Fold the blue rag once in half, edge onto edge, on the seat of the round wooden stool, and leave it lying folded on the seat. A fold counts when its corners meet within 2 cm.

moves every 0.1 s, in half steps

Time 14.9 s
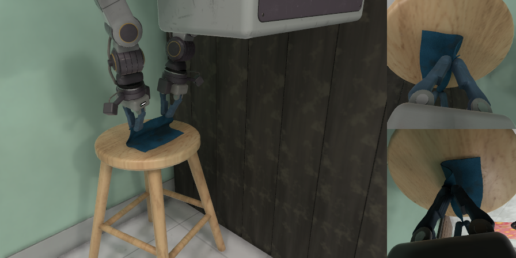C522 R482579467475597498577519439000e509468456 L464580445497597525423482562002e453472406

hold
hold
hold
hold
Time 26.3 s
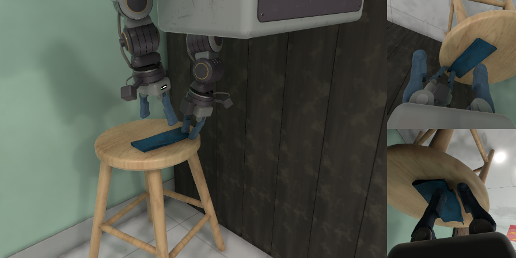C522 R496589454471595510558526423014e511476462 L481567426511598514421500562072e445465399

R499510502500500500490
R500506500
R500504500
R500502500
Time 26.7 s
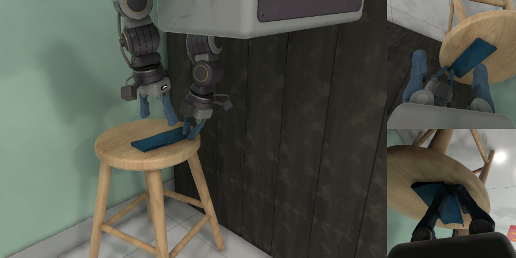C522 R496590454471595510558526423007e511478462 L481567426511598514421500562072e445465399

hold
hold
R500500500500500500495
R500502500
hold
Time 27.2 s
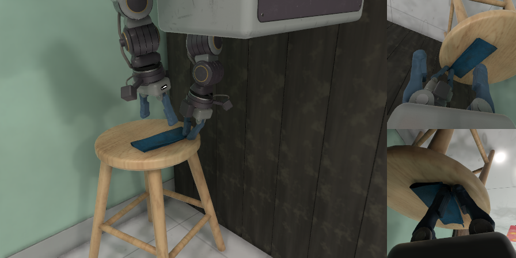C522 R496591454471595510558526423002e511478462 L481567426511598514421500562072e445465399

hold
hold
hold
hold
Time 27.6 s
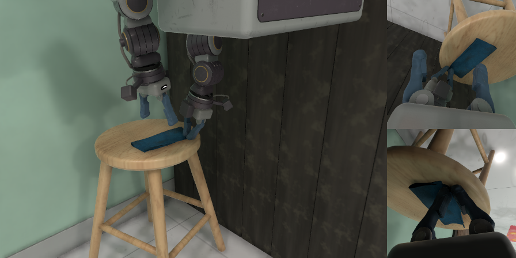C522 R496591454471595510558526423001e511478462 L481567426511598514421500562072e445465399

hold
hold
R500498500502500501500
R499492502510500508500e503502505
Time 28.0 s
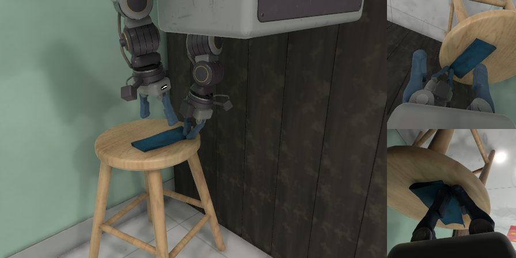C522 R496590454470595511558527423001e511478462 L481567426511598514421500562072e445465399

R497486505522500515500e503510505
R496480509531500523500e500516502
R493476514536500526500e491520490
R491476515536500528500e498532500
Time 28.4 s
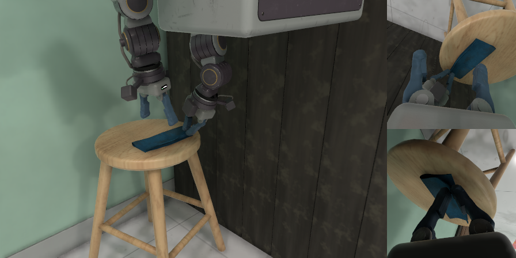C522 R496587456459587527553547429001e511480462 L481567426511598514421500562072e445465399

R489478515534500526500e509542510
R492486510525498518500e514540513
hold
R499498502505500505500
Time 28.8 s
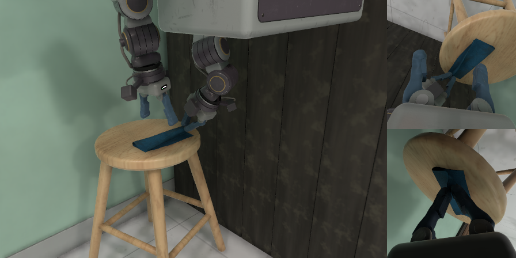C522 R495585458450578538548561437001e512485464 L481567426511598514421500562072e445465399

hold
hold
hold
hold
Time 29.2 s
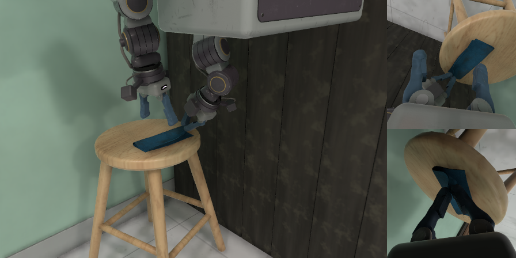C522 R495585458450578538547562437001e512486464 L481567426511598514421500562072e445465399

hold
hold
hold
hold
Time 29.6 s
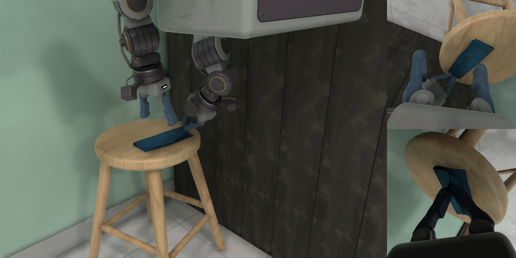C522 R494585458450578538547562437001e512486464 L481567426511598514421500562072e445465399

hold
hold
hold
hold
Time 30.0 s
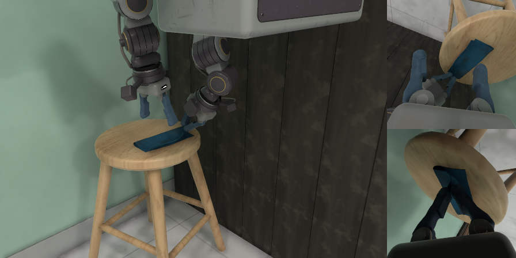C522 R494585458450578538547562437001e512486464 L481567426511598514421500562072e445465399

hold
hold
hold
hold
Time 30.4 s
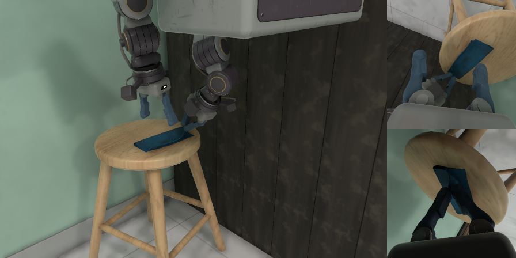C522 R494585458450578538547562437001e512486464 L481567426511598514421500562072e445465399

hold
hold
hold
hold
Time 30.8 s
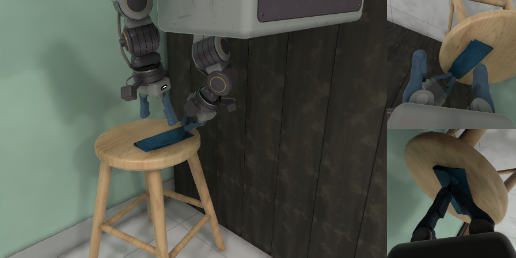C522 R494585458450578538547562437001e512486464 L481567426511598514421500562072e445465399

hold
hold
hold
hold
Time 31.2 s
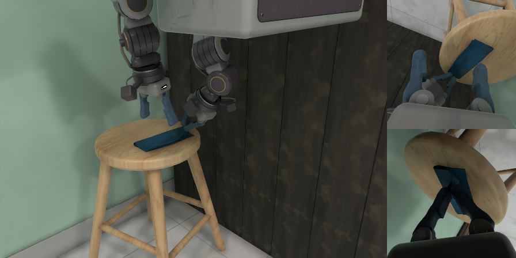C522 R494585458450578538547562437001e512486464 L481567426511598514421500562072e445465399

hold
hold
hold
hold
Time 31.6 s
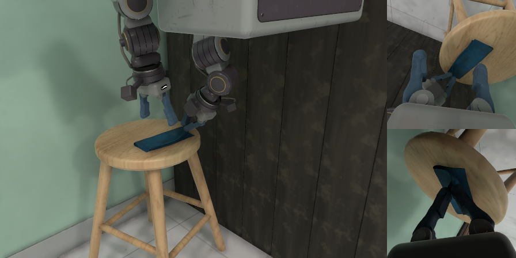C522 R494585458450578538547562437001e512486464 L481567426511598514421500562072e445465399

hold
hold
hold
hold
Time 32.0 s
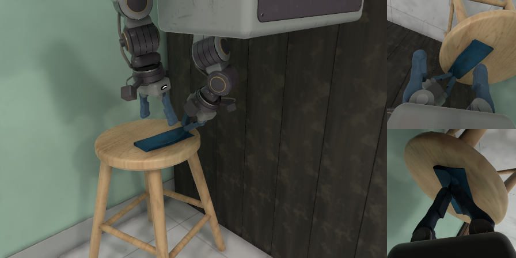C522 R494585458450578538547562437001e512486464 L481567426511598514421500562072e445465399

hold
hold
hold
hold
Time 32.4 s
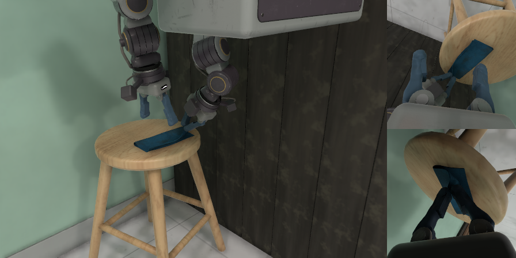C522 R495585458450578538547562437001e512486464 L481567426511598514421500562072e445465399

hold
hold
hold
hold
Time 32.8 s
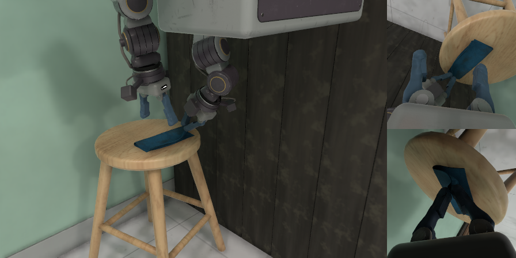C522 R495585458450578538547562437001e512486464 L481567426511598514421500562072e445465399

hold
hold
hold
hold
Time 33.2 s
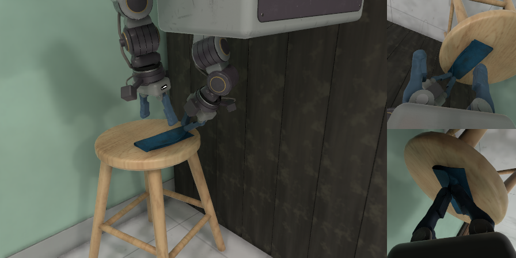C522 R494585458450578538547562437001e512486464 L481567426511598514421500562072e445465399

hold
hold
hold
hold
hold
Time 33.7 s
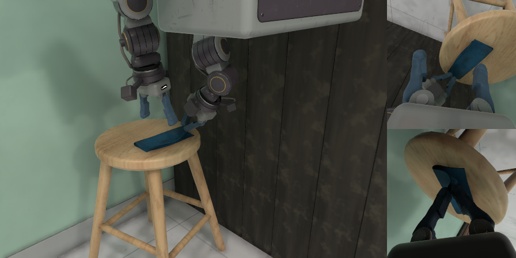C522 R494585458450578538547562437001e512486464 L481567426511598514421500562072e445465399

hold
hold
hold
hold
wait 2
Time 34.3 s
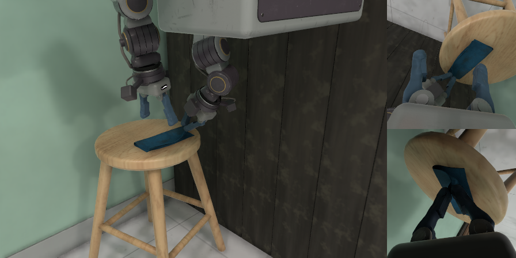C522 R494585458450578538547562437001e512486464 L481567426511598514421500562072e445465399

hold
hold
hold
hold
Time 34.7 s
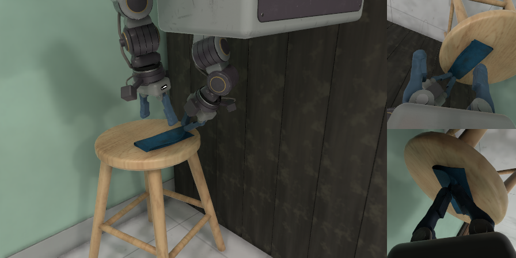C522 R495585458450578538547562437001e512486464 L481567426511598514421500562072e445465399

hold
hold
hold
hold
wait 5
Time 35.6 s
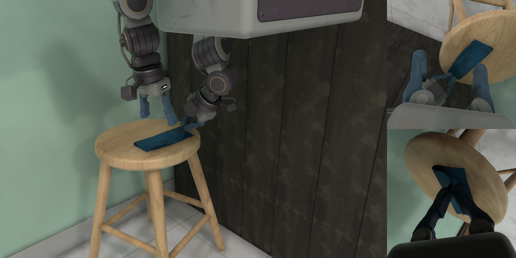C522 R494585458450578538547562437001e512486464 L481567426511598514421500562072e445465399

hold
hold
hold
hold
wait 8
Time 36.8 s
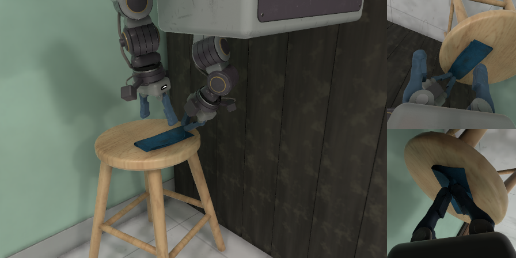C522 R494585458450578538547562437001e512486464 L481567426511598514421500562072e445465399

hold
hold
hold
hold
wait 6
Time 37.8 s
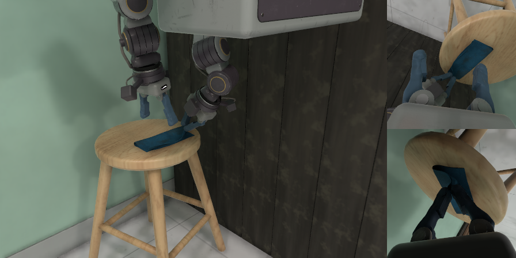C522 R495585458450578538547562437001e512486464 L481567426511598514421500562072e445465399

hold
hold
hold
hold
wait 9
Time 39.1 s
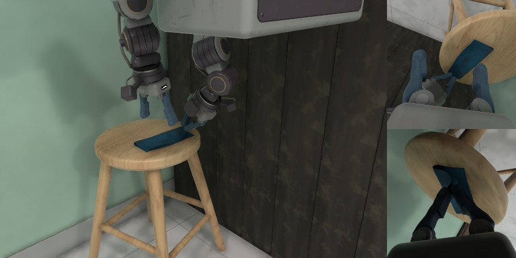C522 R494585458450578538547562437001e512486464 L481567426511598514421500562072e445465399

R505510503498500499500
R510518506497500497500
R512522507497500497500
R511518503495500497500
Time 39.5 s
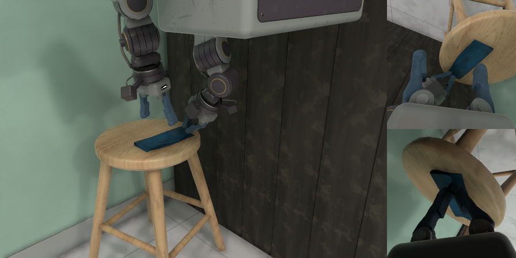C522 R496587459451579537548560436001e512487463 L481567426511598514421500562072e445465399

R509514502
R504508501498500499512
hold
R502498500500500500514
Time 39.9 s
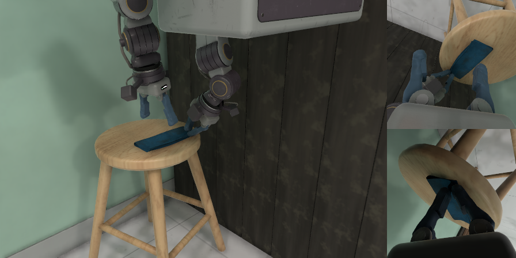C522 R497589459451580536548559435004e511487463 L481567426511598514421500562072e445465399

R505494495
R509490487500500498511
R513482480495500495500
R519472477487500489525
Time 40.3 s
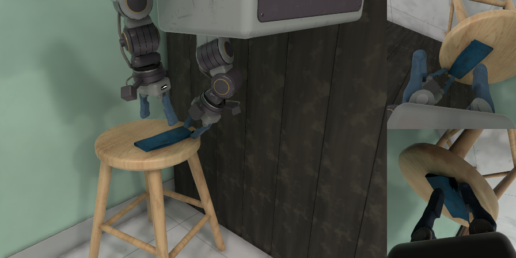C522 R498588458452580536549558435022e512486463 L481567426511598514421500562072e445465399

R519456479477500483500
R518440481469500477540
R517424485466500474538e538378521
R514420488464500474500
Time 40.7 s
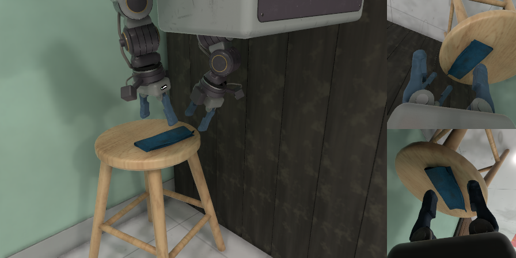C522 R502578454463590522555541427051e514471466 L481567426511598514421500562072e445465399

R508440492475500482500
hold
hold
hold
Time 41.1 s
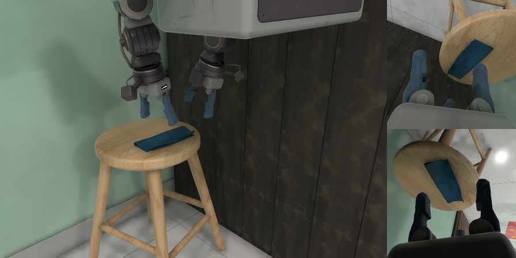C522 R503570453470595512557528423072e520460467 L481567426511598514421500562072e445465399

hold
hold
hold
hold
